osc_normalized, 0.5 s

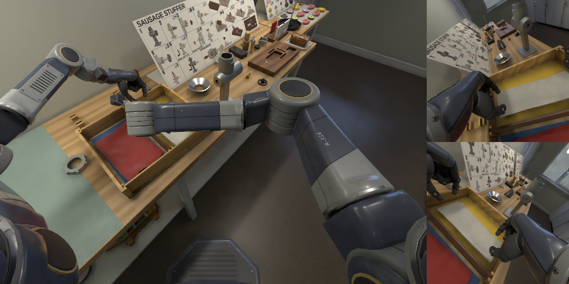R 502 140 967, 17 15 -97, 90 -43 9, 17, tips 15 24 125, 16 69 125, 6 43 74, -10 40 66, -21 39 60. L 636 280 971, -6 -22 -97, -81 58 -8, 16, tips 15 -25 124, 15 -69 125, 6 -44 74, -10 -41 66, -21 -39 60. Base. Head 0 55. Camera 107 2 1433, 57 0 -82, 0 -100 0

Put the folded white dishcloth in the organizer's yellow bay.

[-0.070, -0.072, 0.068, 0.000, 0.000, 0.000, 0.66, 0.000, 0.000, 0.000, 0.000, 0.000, 0.000, 0.000, 0.000, 0.000, 0.000, 0.000, 0.000, 0.000, 0.000, 0.000, 0.018, -0.013, 0.006, 0.037, -0.016, -0.007, 0.53, -0.001, 0.028, 0.000, -0.002, -0.029, 0.000, 0.000, 0.000, 0.000, 0.000, 0.000, 0.000, 0.000, 0.000, 0.000, 0.000, 0.000, 0.000, 0.000, 0.000]
